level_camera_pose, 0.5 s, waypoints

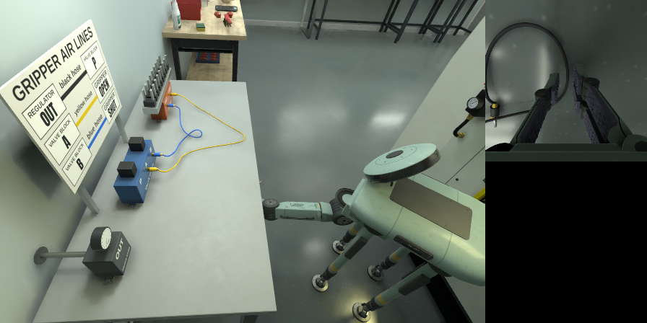R -2 1497 981, -7 100 4, -98 -6 -19, 20. Base. Camera 1536, 4 71 70, 100 -6 0
R499874495493600504402494481020 B500500500

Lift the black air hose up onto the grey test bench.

R499879495493600504402494480020
